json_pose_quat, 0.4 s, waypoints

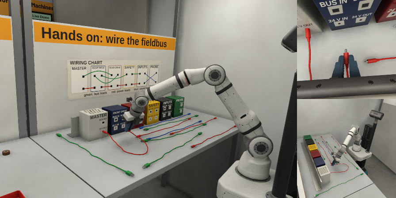R 678 259 64, 46 -9 -88, -19 -98 1, 11. Base. Camera -142 1169 510, 59 -78 -21, -79 -61 6
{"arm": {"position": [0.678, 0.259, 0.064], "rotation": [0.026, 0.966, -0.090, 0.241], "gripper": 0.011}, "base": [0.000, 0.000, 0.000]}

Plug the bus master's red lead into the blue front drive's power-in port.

{"arm": {"position": [0.731, 0.258, 0.049], "rotation": [0.012, 0.968, -0.050, 0.246], "gripper": 0.000}}
